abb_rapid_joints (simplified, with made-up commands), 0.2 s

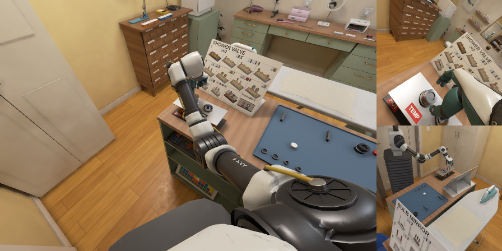R joints 44 4 76 -19 -89 35, 616 -330 161, 0 0 -100, 75 -67 0, 55, tips 14 12 125, 24 82 125, 7 82 125, -10 41 63, -21 39 56. Torso joints 405. Base. Head -25 50. Camera 67 -36 643, 57 -27 -77, -42 -91 0
MoveAbsJ [43.5,4.2,76.0,-19.5,-89.2,34.8], v10, fine, tool0;
g_MoveTo 55.0;
Set_thumb [14.5,12.0,124.5];
Set_index [23.7,81.8,125.4];
Set_middle [6.9,82.1,125.2];
Set_ring [-10.1,40.5,63.4];
Set_little [-21.3,38.6,56.2];
Set_torso [405.0];
Set_base [0.0,0.0,0.0];
Set_head [-25.0,50.0];

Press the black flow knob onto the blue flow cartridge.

MoveAbsJ [43.8,4.1,76.1,-19.5,-89.5,34.7], v20, fine, tool0;
g_MoveTo 54.7;
Set_thumb [14.5,12.1,124.5];
Set_index [23.7,81.5,125.4];
Set_middle [6.9,82.0,125.1];
Set_ring [-10.1,40.6,65.9];
Set_little [-20.8,37.8,57.4];
Set_base [0.1,0.0,0.0];
Set_head [-24.9,50.0];
